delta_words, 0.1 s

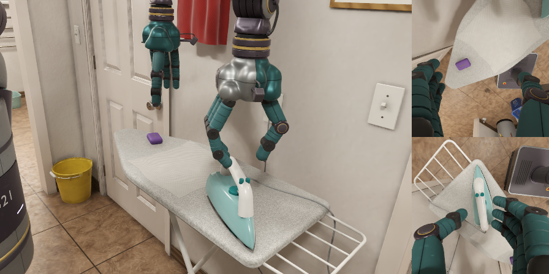R 105 344 746, 1 100 -1, -100 1 -7, 65, tips 0 -50 231, 37 44 234, 0 44 234, -37 44 234. L -145 301 1152, 0 100 0, -4 0 -100, 202, tips 0 120 232, 37 -117 234, 0 -117 234, -37 -117 234. Camera 1427, 1 38 92, 100 -4 0

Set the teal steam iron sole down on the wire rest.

R left 4 down 4 away 8 tipaway 1 ccw 6 close 4t500500501i500501500m500501500r500501500 L right 0 tipaway 0
